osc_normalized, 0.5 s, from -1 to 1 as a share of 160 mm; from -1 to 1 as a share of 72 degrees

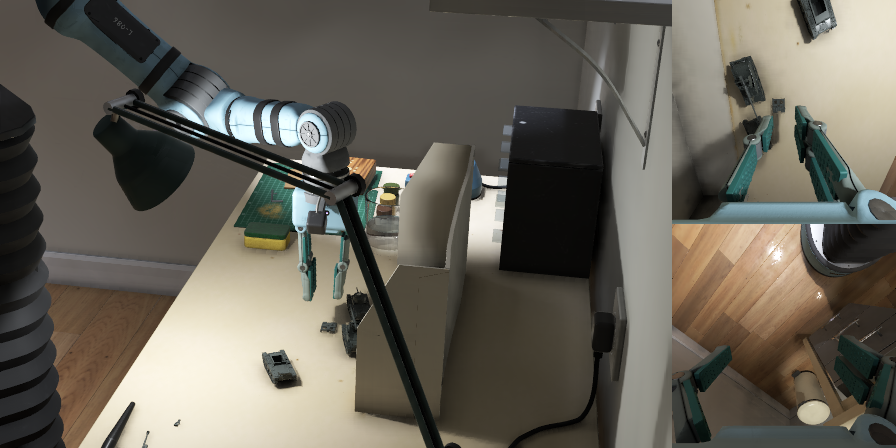R 429 -354 101, 0 0 -100, 0 100 0, 120. L 410 452 67, 0 0 -100, -69 -73 0, 28. Camera 1554 -343 793, -74 53 -41, 57 82 2

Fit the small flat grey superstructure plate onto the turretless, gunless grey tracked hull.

[0.000, 0.000, 0.000, 0.000, 0.000, 0.000, -1.00, 0.027, 0.017, -0.128, 0.000, -0.001, 0.007, 0.54]
